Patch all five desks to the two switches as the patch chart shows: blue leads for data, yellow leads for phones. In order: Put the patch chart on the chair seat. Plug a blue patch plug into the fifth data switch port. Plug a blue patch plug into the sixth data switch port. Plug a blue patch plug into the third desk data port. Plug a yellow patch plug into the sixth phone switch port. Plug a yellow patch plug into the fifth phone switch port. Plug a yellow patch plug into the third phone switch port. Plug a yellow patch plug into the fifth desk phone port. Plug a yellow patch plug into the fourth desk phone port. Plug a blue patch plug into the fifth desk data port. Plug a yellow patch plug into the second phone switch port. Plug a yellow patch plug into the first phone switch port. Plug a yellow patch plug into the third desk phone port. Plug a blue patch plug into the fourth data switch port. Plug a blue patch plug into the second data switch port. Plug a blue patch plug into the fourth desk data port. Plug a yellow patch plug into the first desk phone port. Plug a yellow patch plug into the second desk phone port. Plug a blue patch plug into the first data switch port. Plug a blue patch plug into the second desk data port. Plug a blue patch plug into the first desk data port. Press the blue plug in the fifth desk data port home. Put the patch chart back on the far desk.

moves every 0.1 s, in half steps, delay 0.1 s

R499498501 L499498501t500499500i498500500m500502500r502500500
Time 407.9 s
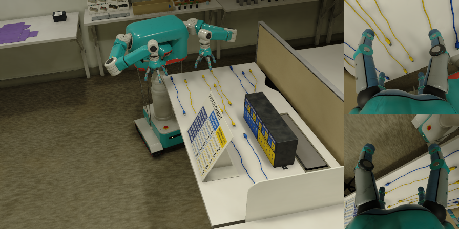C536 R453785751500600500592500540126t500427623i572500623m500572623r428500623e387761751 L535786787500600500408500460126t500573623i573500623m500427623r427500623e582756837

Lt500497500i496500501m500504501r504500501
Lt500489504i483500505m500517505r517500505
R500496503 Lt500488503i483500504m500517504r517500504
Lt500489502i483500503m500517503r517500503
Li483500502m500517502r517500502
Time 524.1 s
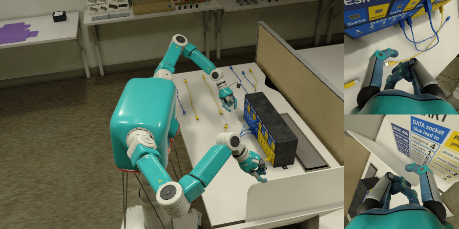C536 R569752488564577492424564509000t500516598i519500623m500484573r482500623e484731445 L564797669535578448543438435000t500483596i519500623m500516571r482500623e491720729

L477512592498538498500e483508506
L474518602498536498500
L472530612498536498500
L468540615498532498500
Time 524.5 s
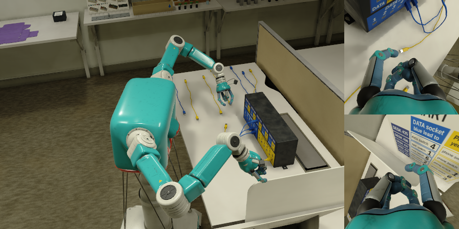C536 R569752488564577492424564509000t500516597i519500623m500485574r482500623e484731445 L559801689520578440525437427000t500483596i519500623m500516571r482500623e487722730

L467546611498528500500
L475550590500524500500
L484552563500518500500
L489546528
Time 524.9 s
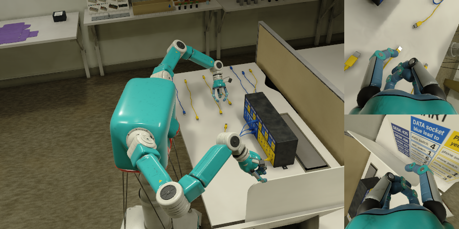C536 R569752488564577492424564509000t500516597i519500623m500485574r482500623e484731445 L553811712507576436509435424000t500483597i519500623m500516570r482500623e490731731

L496536500502502500500
L499518492
hold
hold
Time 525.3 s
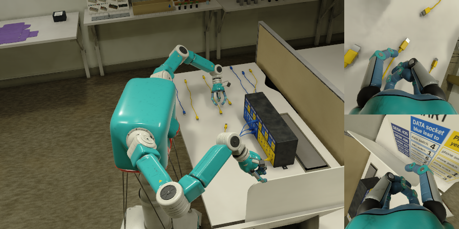C536 R569752488564577492424564509000t500516597i519500623m500485574r482500623e484731445 L552819715505577436506436424000t500483596i519500623m500516571r482500623e492738730

hold
L502510482
L503522463
L501528458
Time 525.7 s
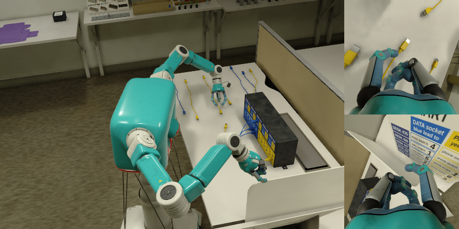C536 R569752488564577492424564509000t500516597i519500623m500485574r482500623e484731445 L552821712505577436506436423000t500483597i519500623m500516571r482500623e492739730

L500524464
L501518474500498500500
L502510486
L501504496
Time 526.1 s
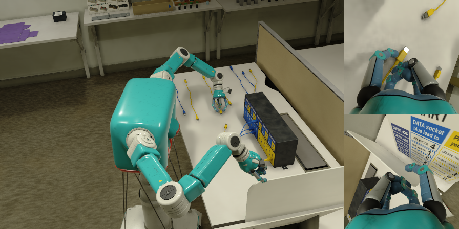C536 R569752488564577492424564509000t500516598i519500623m500484573r482500623e484731445 L553826705505577436506436423000t500483596i519500623m500516571r482500623e493741730

L500500500
hold
hold
hold
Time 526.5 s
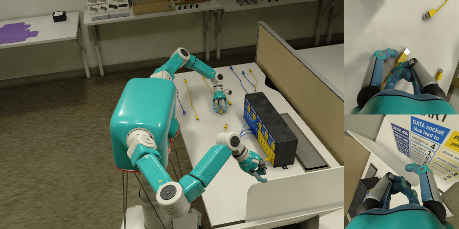C536 R569752488564577492424564509000t500516597i519500623m500485574r482500623e484731445 L553827705505577436506436423000t500483596i519500623m500516571r482500623e493742730

Li491500499r510500498
Li487500494r514500493
Li486500493r514500492
Li486500492r514500492
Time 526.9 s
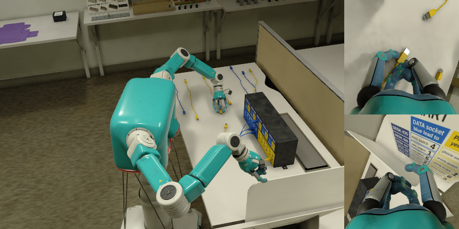C536 R569752488564577492424564509000t500516597i519500623m500484574r482500623e484731445 L553827705505577436506436423000t500483597i513500622m500516570r488500622e493742730

Li486500492r514500492
hold
hold
Lr513500492
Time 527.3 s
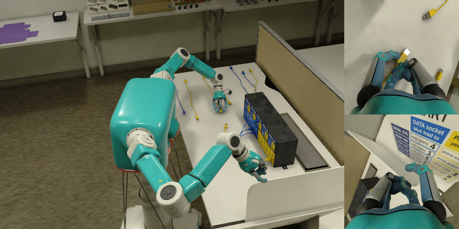C536 R569752488564577492424564509000t500516597i519500623m500485574r482500623e484731445 L553827705505577436506436423000t500483596i513500621m500516571r489500621e493742730

hold
hold
L500470500
L501442494500498500500
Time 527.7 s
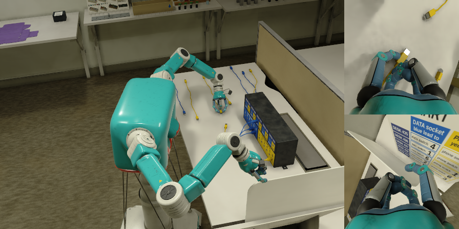C536 R569752488564577492424564509000t500516597i519500623m500485574r482500623e484731445 L553827705505577436506436423000t500483597i513500621m500516570r489500620e493742730

L507424463500486500500
L513418430500474500500
L519420409500468500500
L520430403500464500500
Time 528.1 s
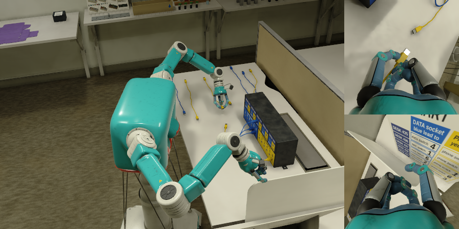C536 R569752488564577492424564509000t500516598i519500623m500484573r482500623e484731445 L555813697511577437514436424000t500483596i513500621m500516571r489500620e489730731

L522444403500464500500
L523456406502466500500
L519466413500468500500
L516476421500472500500e523500493
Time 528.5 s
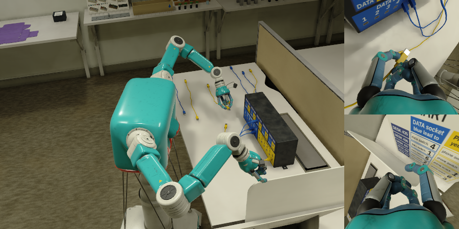C536 R569752488564577492424564509000t500516597i519500623m500485574r482500623e484731445 L560801676527578443533437430000t500483596i513500621m500516571r489500620e488723730

L515484428500474500500
L518484431500474500500
L516488432500474502500
L518492431500474500500
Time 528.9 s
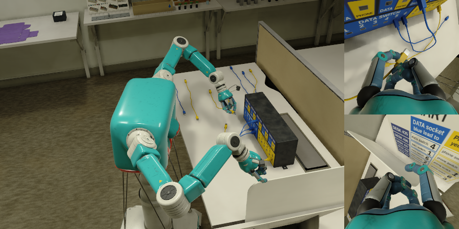C536 R569752488564577492424564509000t500516597i519500623m500484574r482500623e484732445 L564798660538578450546437437000t500483597i513500621m500516570r489500620e494724729

L520494431500472500500e558530479
L522492419500468500500e573544469
L528488400500462500500
L530486385500456500500
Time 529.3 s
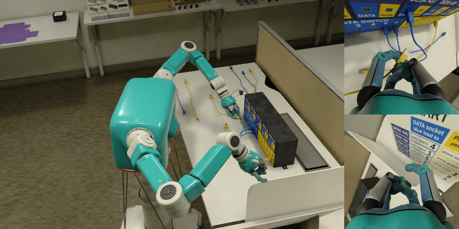C536 R569752488564577492424564509000t500516597i519500623m500485574r482500623e484731445 L569797644547578459558438448000t500483596i513500621m500516571r489500620e507732724

L531484379500454500500
L531490377502454500500e614560367
L531494377502454500500
L529504379500452500500
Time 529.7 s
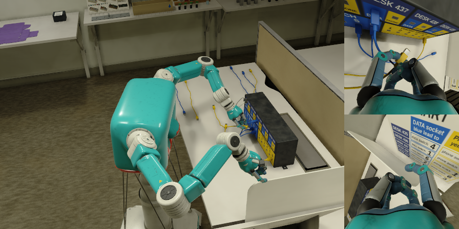C536 R569752488564577492424564509000t500516597i519500623m500485574r482500623e484732445 L576795619557579476572438469000t500483596i513500621m500516570r489500620e531747702

L528520382500450502500
L524546398500452502500
L515580428500454500500
L517594460500462500500
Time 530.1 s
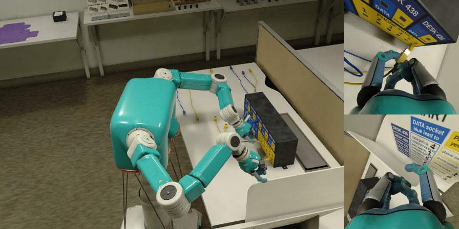C536 R569752488564577492424564509000t500516598i519500623m500484573r482500623e484731445 L583800594561579498579439497000t500483596i513500621m500516570r489500620e543757667

L528582482500474500500
L536554498500486500500
L535528506500494500500
L525508505
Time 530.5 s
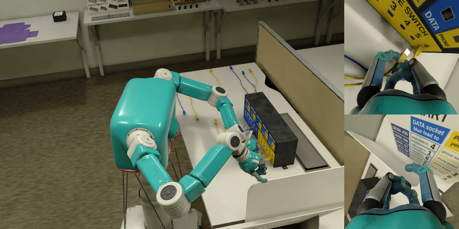C536 R569752488564577492424564509000t500516597i519500623m500485574r482500623e484731445 L589818589560579512578439514000t500483596i513500621m500516570r489500620e541766653

L510498503
hold
hold
hold
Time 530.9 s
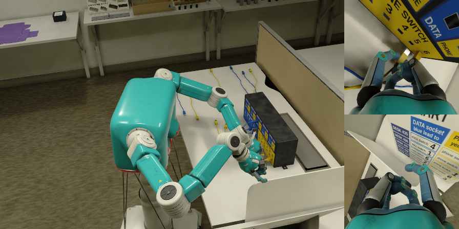C536 R569752488564577492424564509000t500516597i519500623m500484573r482500623e484731445 L592819590560579512578439514000t500483597i513500621m500516570r489500620e541766652

L508498503504498501500
L517498504508496503500
L517498504506496503500
L513498504
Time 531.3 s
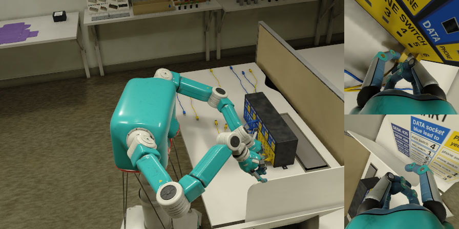C536 R569752488564577492424564509000t500516597i519500623m500485574r482500623e484731445 L594819590559580515579440514000t500483596i513500621m500516570r489500620e541766650

L511496505
L508494503
L506494501
L508496503
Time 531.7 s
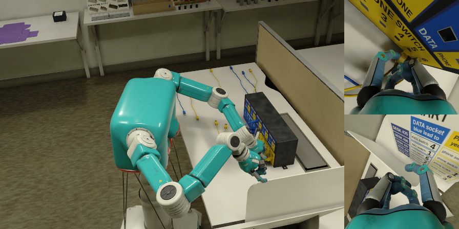C536 R569752488564577492424564509000t500516597i519500623m500485574r482500623e484731445 L596820591558580517579440513000t500483596i513500621m500516570r490500620e542765649

L508496503
hold
hold
Rm500499505 L500496502r511500493
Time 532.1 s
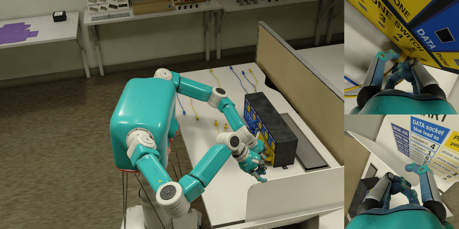C536 R569752488564577492424564509000t500516598i519500623m500484573r482500623e484731445 L597819591558580516579440513000t500483596i513500621m500516570r490500620e542765649

L492496501498498498500
L486498500494498499500
L484496500488500498500
L488496499488500498500
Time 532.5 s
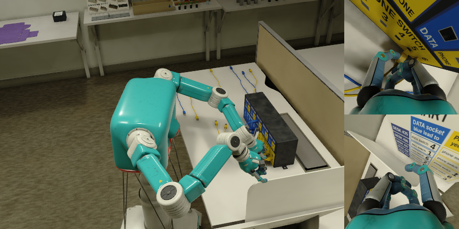C536 R569752488564577492424564509000t500516597i519500623m500485574r482500623e484731445 L595820591558580515579440515000t500483596i513500621m500516570r490500620e541766651

L490498501490500499500e500500518
L494496501494500499500
L496494500
hold
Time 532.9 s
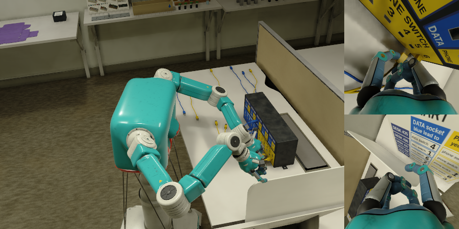C536 R569752488564577492424564509000t500516597i519500623m500484573r482500623e484731445 L594820591559580509578440519000t500483597i513500621m500516570r490500620e541766655

hold
L510498501500496502500
L518500500498492502500
L516498498
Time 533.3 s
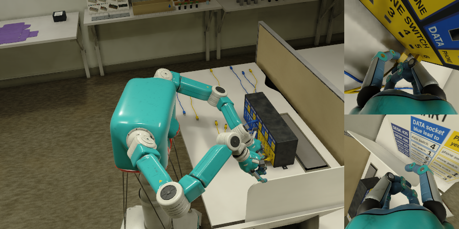C536 R569752488564577492424564509000t500516597i519500623m500485573r482500623e484731445 L594820591559580509578441520000t500483596i513500621m500516570r490500620e541766654

L510496499500498500500
L508494501
L510494503
hold
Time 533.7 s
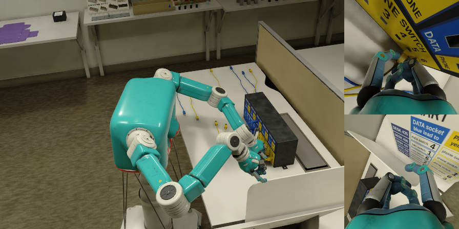C536 R569752488564577492424564509000t500516597i519500623m500485573r482500623e484731445 L597820591558581510578441522000t500483596i513500621m500516570r490500619e541766652

hold
L498496502
L488496499500498498500
L484498500496504499500
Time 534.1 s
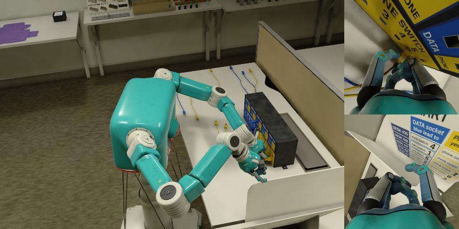C536 R569752488564577492424564509000t500516597i519500623m500484573r482500623e484731445 L597820591558581510578441522000t500483596i514500621m500516570r490500619e541766653

L486494504494508499500
L491494505494510499500
L494494503494508499500
L494496501496506500500
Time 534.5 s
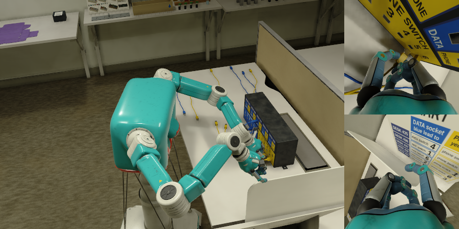C536 R569752488564577492424564509000t500516597i519500623m500485573r482500623e484731445 L594820591559580504578441520000t500483596i514500621m500516570r490500619e541767657

hold
hold
hold
L506496501
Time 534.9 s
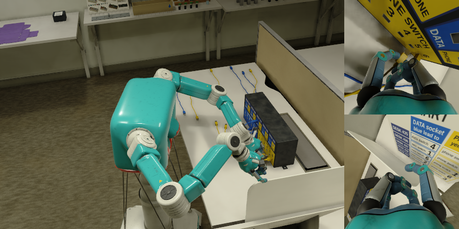C536 R569752488564577492424564509000t500516597i519500623m500484573r482500623e484731445 L594820591559580501579442519000t500483597i514500621m500516570r490500619e541767659

L515496504
L515494504
L510496503
L508496501
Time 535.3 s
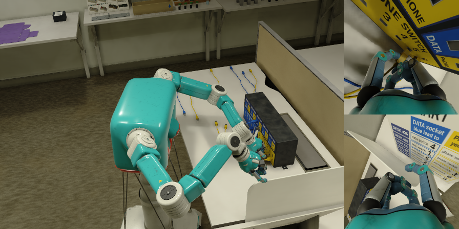C536 R569752488564577492424564509000t500516597i519500623m500485573r482500623e484731445 L596820592559581502579442519000t500483596i514500621m500516570r490500619e541766659

L506496501
L506496503
L509496505
hold
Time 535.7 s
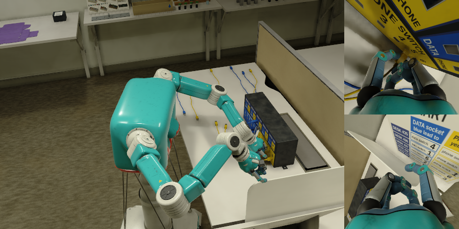C536 R569752488564577492424564509000t500516597i519500623m500485573r482500623e484731445 L597820592559581501579442519000t500483596i513500621m500516570r490500619e541766658

hold
hold
L506498503506496499500
Rm500499505 L504496501510492501500
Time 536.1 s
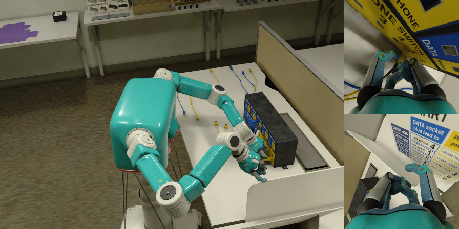C536 R569752488564577492424564509000t500516597i519500623m500484573r482500623e484731445 L597819592559581501579442519000t500483596i513500621m500516570r490500619e541766658

L506496501510492501500
L508496503508494501500
L511496505
L513498504
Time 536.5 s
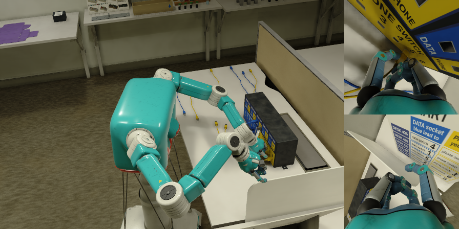C536 R569752488564577492424564509000t500516597i519500623m500485573r482500623e484731445 L598819591558581509579442519000t500483596i513500621m500516570r490500619e542765654

L513498506502500498500
L515498506
hold
hold
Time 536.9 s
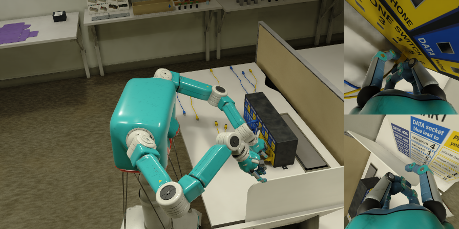C536 R569752488564577492424564509000t500516597i519500623m500484573r482500623e484731445 L599819592558581510579441518000t500483596i513500621m500516570r490500619e542765653

hold
hold
L502498502504496501500
L502496502510494501500
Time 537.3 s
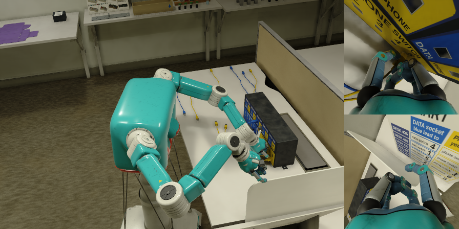C536 R569752488564577492424564509000t500516597i519500623m500485573r482500623e484731445 L599819592558581510579441519000t500483596i512500621m500516570r490500619e542765653

L504498500512494501500
L504498500512494502500
L504500501
L504500503504498500500
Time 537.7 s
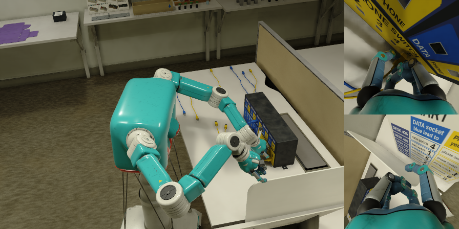C536 R569752488564577492424564509000t500516597i519500623m500485573r482500623e484731445 L600819592556581518579441517000t500483596i513500621m500516570r490500619e542764648

hold
hold
L502500502499500492500e502492504
L502502502496498484500e505488507
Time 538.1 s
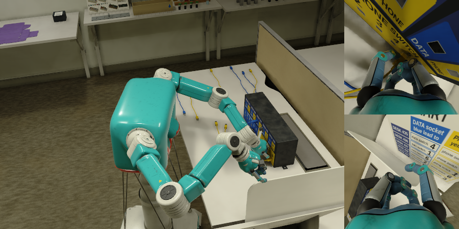C536 R569752488564577492424564509000t500516597i519500623m500484573r482500623e484731445 L600819592556580519579441517000t500483596i513500621m500516570r490500619e542764647

L502502502498496484500
L502500502502496488500e503492492
L504500501503502492500
L504500501503508496500e504488503
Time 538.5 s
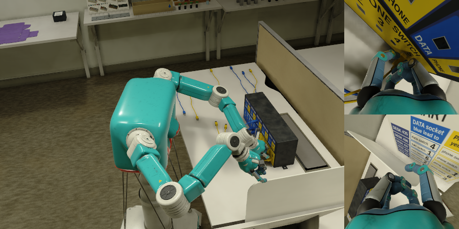C536 R569752488564577492424564509000t500516597i519500623m500485573r482500623e484731445 L600819591564574519572433519000t500483596i513500621m500516570r490500619e543762647

L504500503502504500500
L504498501500498500500
hold
hold
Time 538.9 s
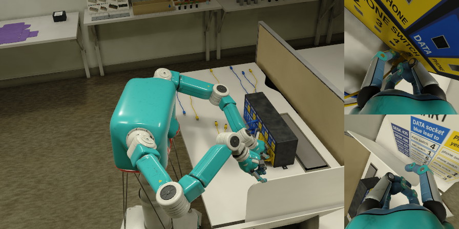C536 R569752488564577492424564509000t500516597i519500623m500484573r482500623e484731445 L600819591565574518572432517000t500483596i514500621m500516570r491500619e543760648

hold
L504498501500500496500
L506498501499500494500
L506498501499500494500
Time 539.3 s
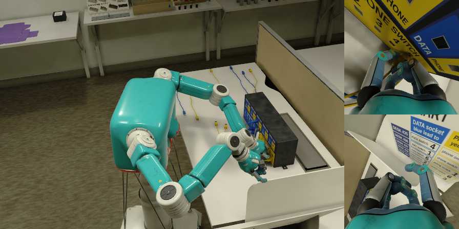C536 R569752488564577492424564509000t500516597i519500623m500485573r482500623e484731445 L600819591566573518570431518000t500483596i514500621m500516570r491500619e543760648

L506498501
hold
L506498503502500498500
hold
hold
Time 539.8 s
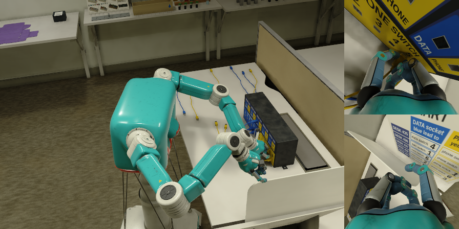C536 R569752488564577492424564509000t500516597i519500623m500485573r482500623e484731445 L600819591568571517569430517000t500483596i514500621m500516570r491500619e543760648

Li506500500r493500499
Li508500500
Rm500499505
Li504500500r493500499
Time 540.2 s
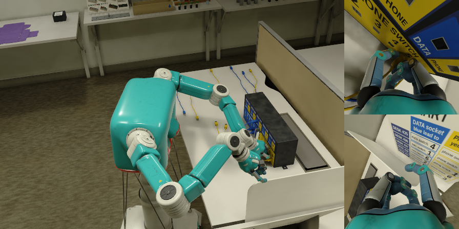C536 R569752488564577492424564509000t500516597i519500623m500484573r482500623e484731445 L601819592568571517569430517000t500483596i517500621m500516570r489500617e543760648

Li499500500r491500501
Li497500500r489500503
Li496500500r486500505
Lr487500505
